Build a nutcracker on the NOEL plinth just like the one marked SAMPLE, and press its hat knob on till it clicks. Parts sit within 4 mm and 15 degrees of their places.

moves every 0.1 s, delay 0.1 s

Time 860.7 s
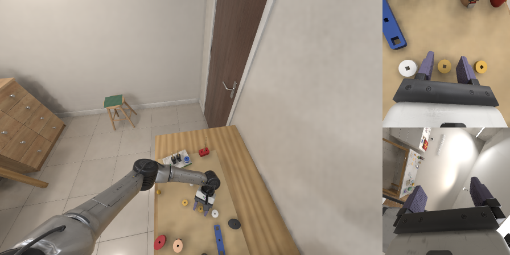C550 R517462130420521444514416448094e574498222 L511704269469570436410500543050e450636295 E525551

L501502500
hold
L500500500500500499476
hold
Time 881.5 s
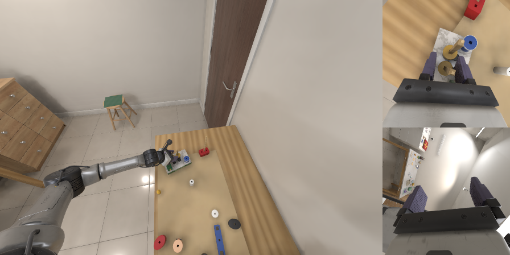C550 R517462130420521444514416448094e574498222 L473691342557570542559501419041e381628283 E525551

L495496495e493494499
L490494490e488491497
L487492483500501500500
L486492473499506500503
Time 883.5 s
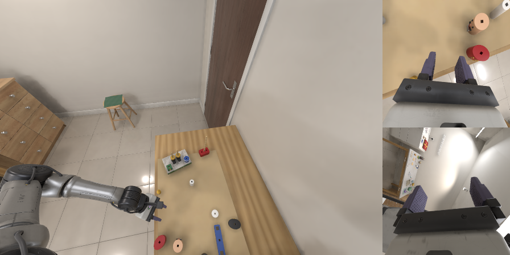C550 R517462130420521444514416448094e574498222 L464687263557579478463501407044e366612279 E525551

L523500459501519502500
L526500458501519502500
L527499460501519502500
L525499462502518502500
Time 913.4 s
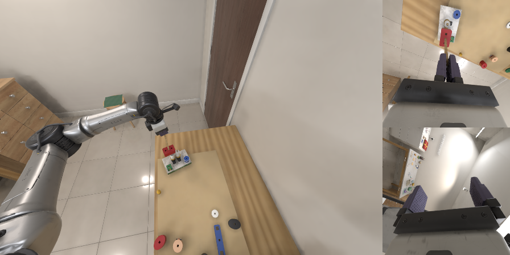C550 R517462130420521444514416448094e574498222 L466625339513599507543501410006e386593306 E525551

L508499503
L512500505
L513501505500499500500
L511502504
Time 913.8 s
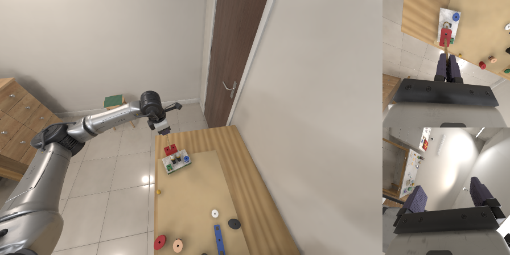C550 R517462130420521444514416448094e574498222 L470625340513599507543500410006e390594308 E525551

L507502502
L504503501
L502503501
L501504500
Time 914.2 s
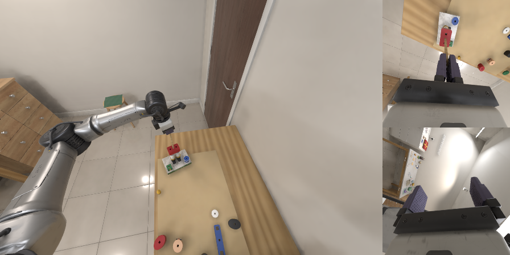C550 R517462130420521444514416448094e574498222 L473626341513599507544501410006e393595310 E525551

L501505500
L501507500
L500507500
hold
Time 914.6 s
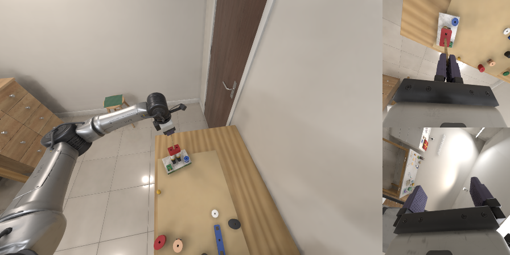C550 R517462130420521444514416448094e574498222 L473628341513599507544500410006e393595309 E525551

hold
L500500500
hold
L500501500
L500505500
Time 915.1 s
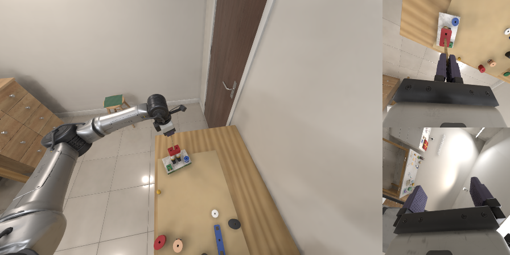C550 R517462130420521444514416448094e574498222 L473629341513599507544501410006e393596309 E525551

L500510500
L499509499
L499506499
hold
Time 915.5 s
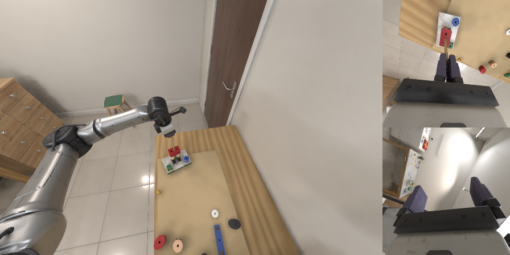C550 R517462130420521444514416448094e574498222 L473632341513599507544501410006e393597309 E525551

hold
hold
L500501500500500500514
L500501500500500500509
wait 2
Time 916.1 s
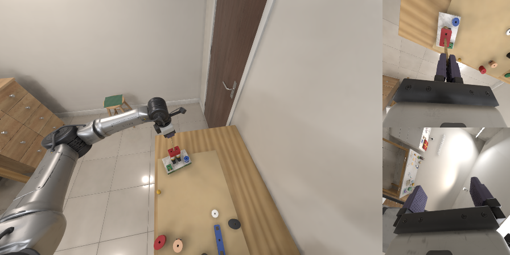C550 R517462130420521444514416448094e574498222 L473633341513599507544500410006e392597309 E525551

hold
hold
L498498498
L494496496
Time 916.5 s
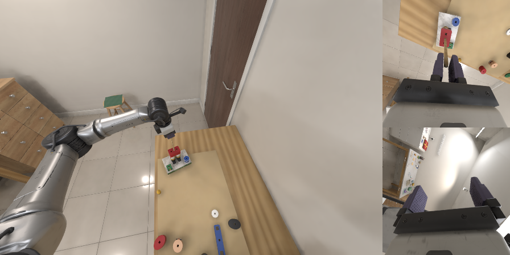C550 R517462130420521444514416448094e574498222 L473633341513599507544500410015e392597309 E525551

L488494491
L483491485
L488495477500498500540
L499503468500494499540
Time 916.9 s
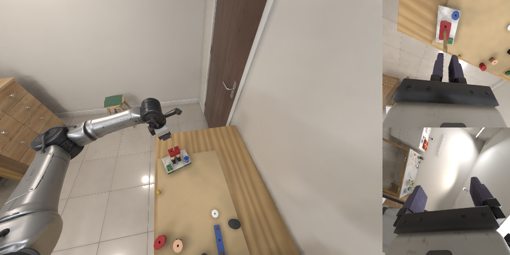C550 R517462130420521444514416448094e574498222 L467630336513599507544501410015e387596306 E525551

L515513463500491499540
L530521464500489499540
L538525468500488499540
L538526471501488499540
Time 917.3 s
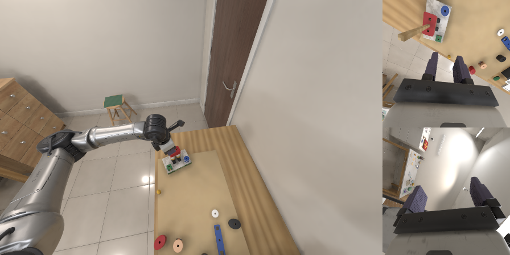C550 R517462130420521444514416448094e574498222 L476637320513599510557500418039e389600306 E525551

L535526471501489499537
L536525470501489498500
L537526471501488498500
L537527472501488499500
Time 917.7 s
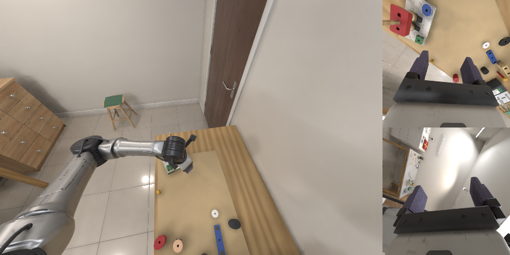C550 R517462130420521444514416448094e574498222 L492648307513598514570500429075e404612308 E525551

L537527473501489499500
L537526473501489499500
L537526472501488499500
L537528470502488499500e542524486
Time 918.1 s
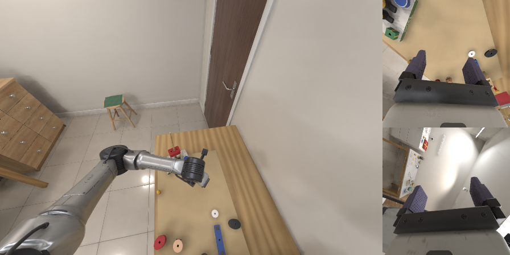C550 R517462130420521444514416448094e574498222 L509660295512598517582500443080e422625305 E525551

L536528469502489499500e543516488
L536527469502489499500e544509490
L537525470501489499500e546504491
L539525470501488499500e548501490
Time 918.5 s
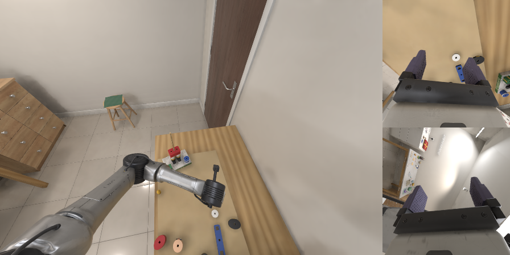C550 R517462130420521444514416448094e574498222 L525673282509597522591501458080e441633300 E525551

L538525470502488499500e547503485
L536526470502489499500e545503482
L533525472501489499500e542502480
L532522475501490499500e538503476
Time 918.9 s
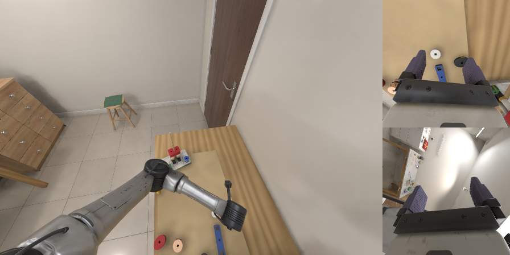C550 R517462130420521444514416448094e574498222 L541684268506596526597501475080e462634293 E525551

L528518478501491500500e535499479
L522515482501493500500e529498482
L516511489501495499500e518500485
L510508492500497499500
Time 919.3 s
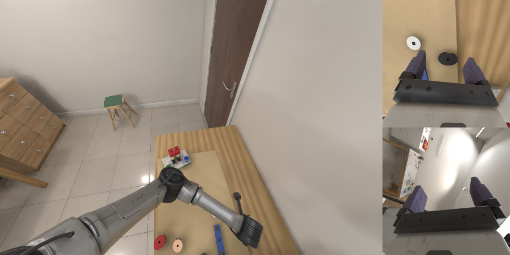C550 R517462130420521444514416448094e574498222 L553692260503596528599501488080e478634284 E525551

L506505495500498500500
L503503498
hold
hold
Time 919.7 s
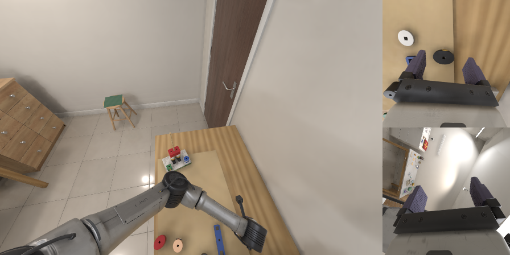C550 R517462130420521444514416448094e574498222 L555694258502596528600500491080e481634280 E525551

hold
hold
L499505500
L498511500
L498518500
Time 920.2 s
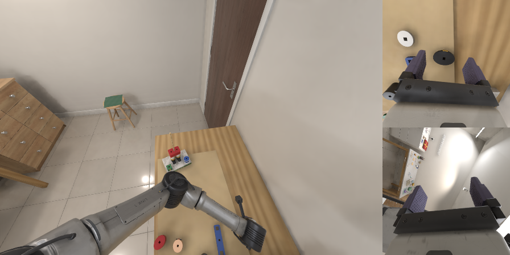C550 R517462130420521444514416448094e574498222 L555696258502596528600500491080e481635280 E525551

L499521500
L500521500500499500500
L500518500
L500512500
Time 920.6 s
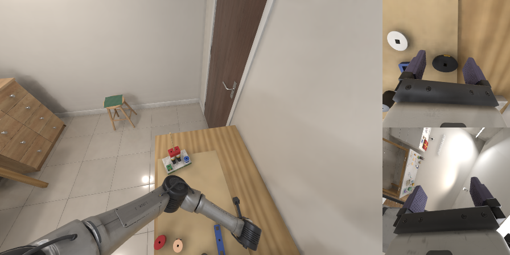C550 R517462130420521444514416448094e574498222 L555704258502596528600501492080e481637277 E525551

L500506500
hold
L501501500
L500500500500500500476
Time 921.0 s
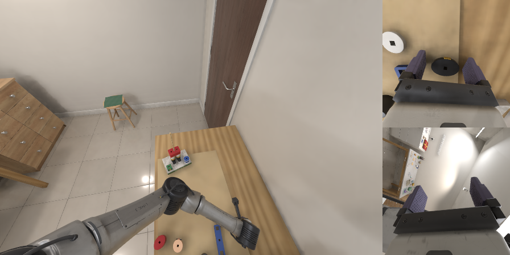C550 R517462130420521444514416448094e574498222 L555707258502596528600501492080e481638275 E525551

L500500500
hold
hold
hold
hold
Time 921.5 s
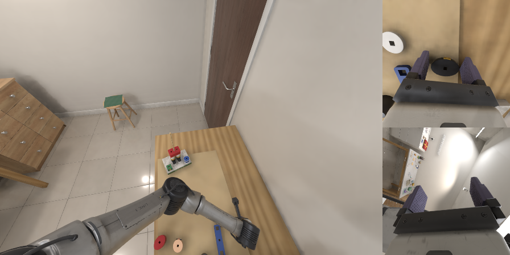C550 R517462130420521444514416448094e574498222 L555707258502596528600501492064e481639275 E525551

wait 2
L500499500
L500495500
L499489500500501500500
L498481502500502500500
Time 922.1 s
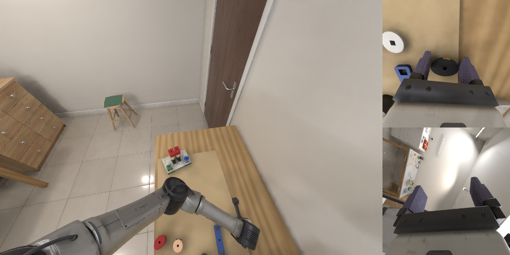C550 R517462130420521444514416448094e574498222 L555706258502596528600501492061e481638276 E525551

L497476503500504500500
L497479505500506500500
L497486505500506500500
L498493503
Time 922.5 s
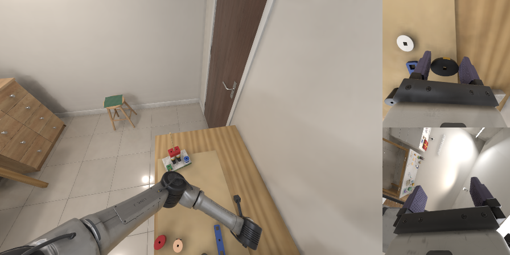C550 R517462130420521444514416448094e574498222 L554697259504596528599500485061e479635281 E525551

hold
hold
L498492502500504500500
L495484505500508500500
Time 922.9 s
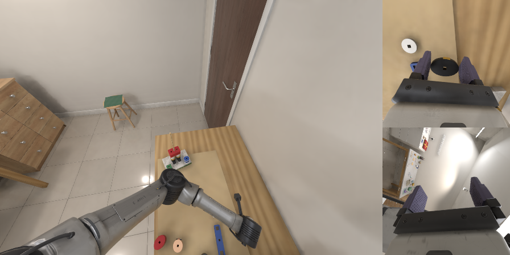C550 R517462130420521444514416448094e574498222 L553695260505596528599500483061e478634283 E525551

L491478510500512500500
L487474514499515500500
L485472516499517500500
L484471517500518500500
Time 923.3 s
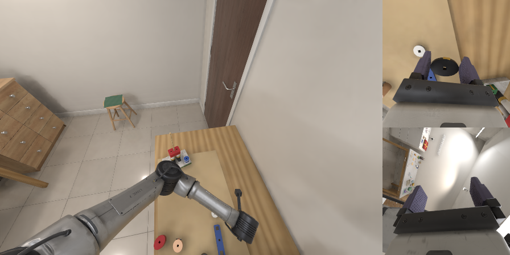C550 R517462130420521444514416448094e574498222 L549686264510596526594500466061e474629291 E525551

L483472518500518500500
L482474519500519501500
L482475520500519501500
L483475520500518500500
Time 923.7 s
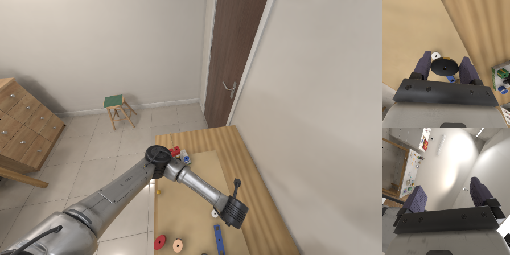C550 R517462130420521444514416448094e574498222 L542674272517596523581500441061e464620303 E525551

L483474520500518500500e475472522
L483474520500519500500
L482474520500519500500
L482474519500518500500
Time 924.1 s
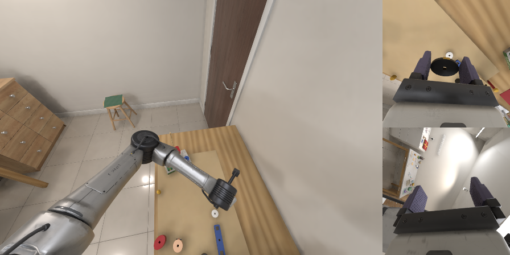C550 R517462130420521444514416448094e574498222 L534662281523596517560500420061e453608313 E525551

L482474520500518500500
L481475521500519500500
L480476522500519500500
L479477521500519501500
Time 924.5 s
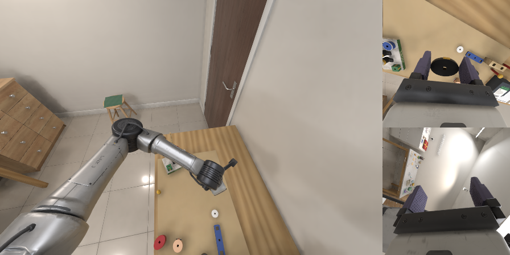C550 R517462130420521444514416448094e574498222 L526651290527596510535500407061e439597318 E525551

L479479522499518501500
L479480523499518500500
L478479524500519500500e470480500
L478478524500519500500e471479499
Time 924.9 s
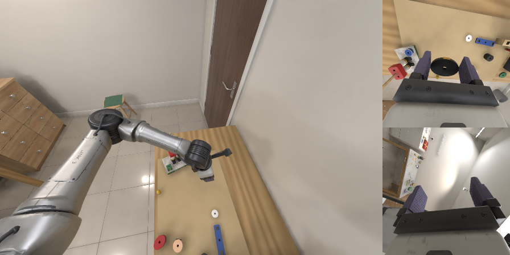C550 R517462130420521444514416448094e574498222 L516641300528596502508500400061e425588320 E525551

L477480525500519500500
L476483525500519500500
L476485525500519500500
L477486526500518500500
